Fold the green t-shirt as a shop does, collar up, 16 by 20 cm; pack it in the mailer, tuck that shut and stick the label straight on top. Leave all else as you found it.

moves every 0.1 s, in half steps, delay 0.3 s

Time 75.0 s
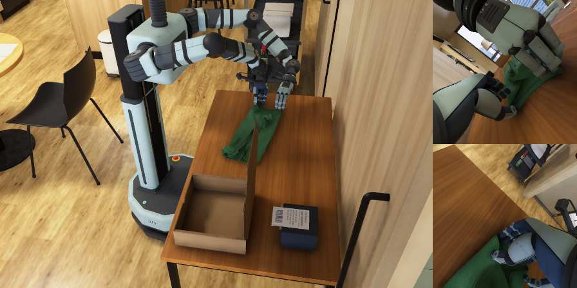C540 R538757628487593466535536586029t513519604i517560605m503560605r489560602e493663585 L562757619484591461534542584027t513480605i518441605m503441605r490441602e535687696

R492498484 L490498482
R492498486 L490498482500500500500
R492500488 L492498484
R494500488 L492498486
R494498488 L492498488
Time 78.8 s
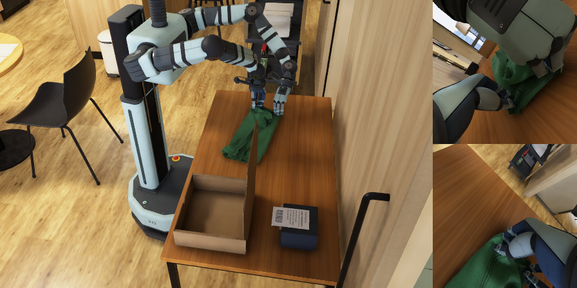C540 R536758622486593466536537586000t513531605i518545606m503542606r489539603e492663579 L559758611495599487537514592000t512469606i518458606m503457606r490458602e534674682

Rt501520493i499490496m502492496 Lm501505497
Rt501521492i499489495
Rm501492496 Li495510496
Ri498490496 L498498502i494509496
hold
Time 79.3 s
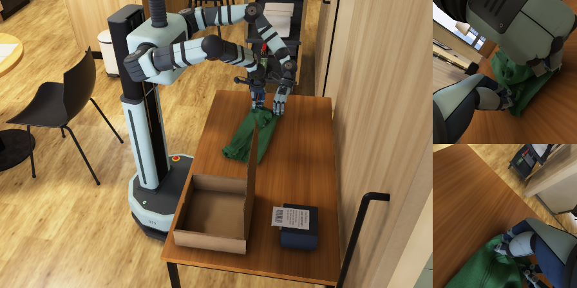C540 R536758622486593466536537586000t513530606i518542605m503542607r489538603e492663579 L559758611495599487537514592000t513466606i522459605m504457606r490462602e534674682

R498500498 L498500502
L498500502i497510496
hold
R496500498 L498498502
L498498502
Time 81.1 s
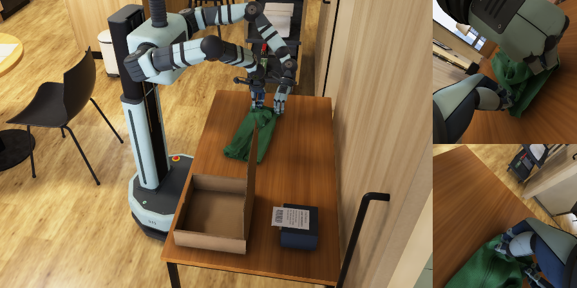C540 R535757622488594469536533587000t513532605i519542605m502542607r489538603e491662577 L560756611495599487537514592000t511466606i519459605m504457606r490462602e534673682

R490476484514500494500 L492474484504500498500
R490476484514500494500 L492474482504500498500
R490478484514500496500 L492476482504500498500
R492480484512500496500 L490480484504500498500
R492482484510500496500 L492482484504500498500
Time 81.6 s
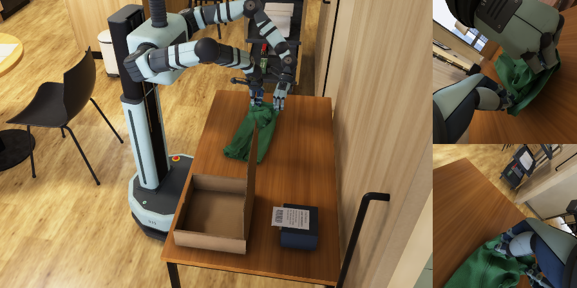C540 R534751618492598481537521591000t513532605i519542605m502542607r489538603e487659566 L558750608496599489537512592000t511466606i519459605m504457606r490462602e533668681

R492484488508500498500 L494486488
R494490492504500498500 L496490494
L496496498
hold
hold
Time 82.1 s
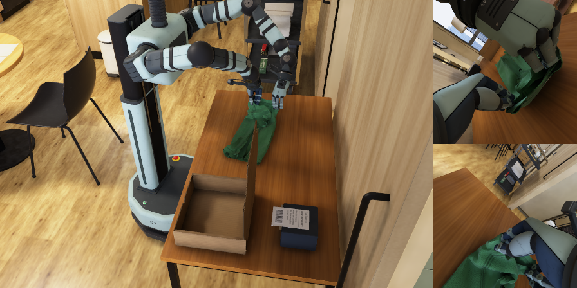C540 R532746615495599490537511592000t512532605i519542605m502542607r489538603e483657557 L557745604497600492538509592000t511466606i519459605m504457606r490462602e531663678

hold
hold
hold
L498498502
hold
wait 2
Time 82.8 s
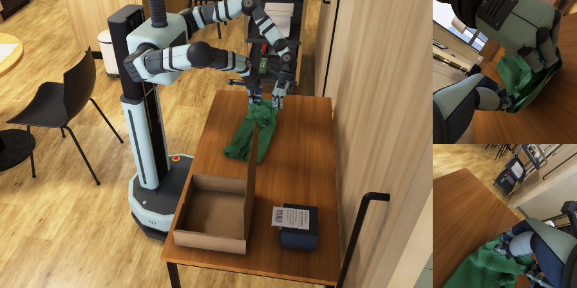C540 R532746615496599490537511592000t512532605i519542605m502542607r489538603e482657556 L557745604497600492538509592000t511466606i519459605m504457606r490462602e531663677

hold
R496492496504500498500 L496492496504500498500
R494484492508500498500 L494482492508500496500
R494476488510500496500 L492476486510500496500e494486482
R492474486510500496500 L492472484512500496500
R492472486512500496500 L492470484514500494500
R492470488512500494500 L492468484514500494500
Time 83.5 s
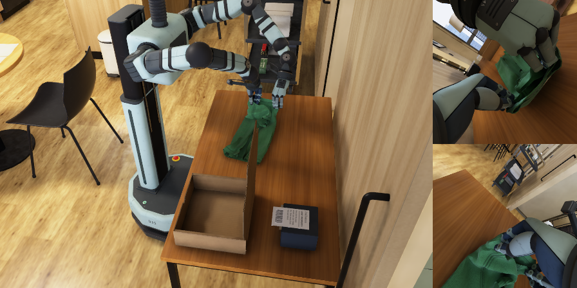C540 R532744614497600493537508592000t512532605i519542605m502542607r489538603e481657554 L556744603498600495538506592000t511466606i519459605m504457606r490462602e530661676

R492470486512500494500e477506466 L492470484514500496500
R492472488512500496500 L492472484512500496500
R494478490510500496500 L492476488510500496500
R496482492508500496500 L494480492508500496500
R496488496 L496488496
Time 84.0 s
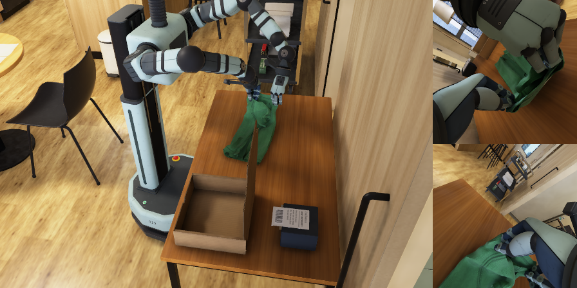C540 R531737611502600504537496593000t512532605i519542605m502541607r489538603e474656545 L555736599503600507537492592000t511466606i519459605m504457606r490462602e526654669

hold
hold
hold
hold
L498498502
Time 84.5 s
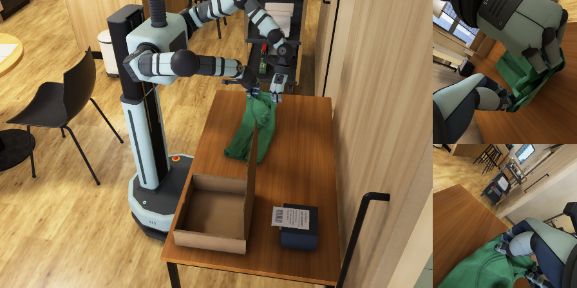C540 R530733609504599510537489592000t512532605i519542605m502541607r489538603e471656541 L554732597505599513537486592000t511466606i519459605m504456606r490462602e524651665

R498500504
hold
hold
hold
hold
B500493500
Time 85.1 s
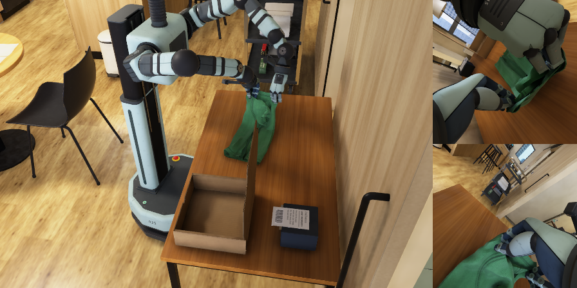C540 R530733609504599510537490592000t512532605i519542605m502541607r489538603e471656541 L554732597505599513537486592000t511466606i519459605m504456606r490462602e524651666

B500481500
B500467501
B500456500
B500448500
B500444500
B500445501
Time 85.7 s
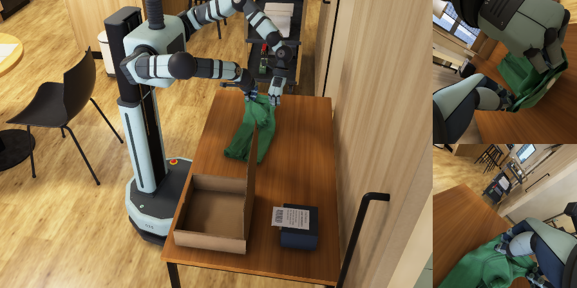C540 R527733601504600509537490592000t512532605i519542605m502541607r489538603e468656534 L551732589505599512537487592000t511466606i519459605m504456606r490462602e521651658

B500448500
B500455500
B500464500
B500476500
hold
